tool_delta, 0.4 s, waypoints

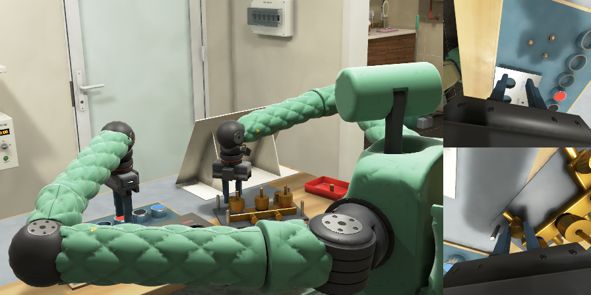R 12 688 1715, 0 100 0, 94 0 -34, 27. L -275 614 1451, 0 100 0, -58 0 82, 38. Camera 737, -1 29 96, 100 3 0

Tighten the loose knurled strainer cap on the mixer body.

R500500500500500500511 L500500500
